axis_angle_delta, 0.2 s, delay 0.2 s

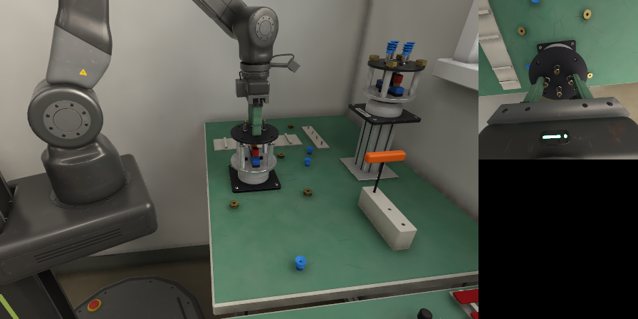R 452 -60 981, 0 -1 -100, -37 -93 1, 57. Base. Camera 119 -612 1259, 40 76 -51, 88 -47 -1

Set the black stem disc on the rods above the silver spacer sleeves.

position: 0.1 0.0 -0.3; rotation: -0.06 -0.97 0.23 0.1; gripper: 4.7
